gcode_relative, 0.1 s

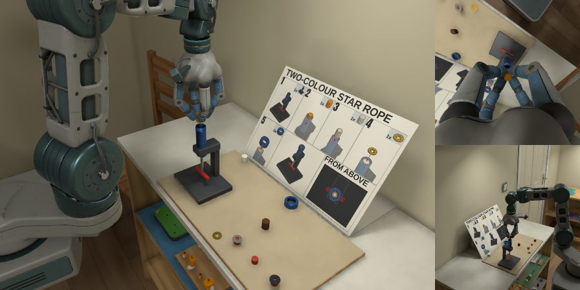R 514 53 1018, 0 0 -100, 21 98 0, 13, tips 0 -15 157, 16 0 157, 0 17 157, -16 0 157. Camera 152 -636 1440, 43 71 -55, 86 -51 0

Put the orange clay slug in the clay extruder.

G91 G1 X0.0 Y0.0 Z0.0 A0.0 B0.0 C0.0 S0.1
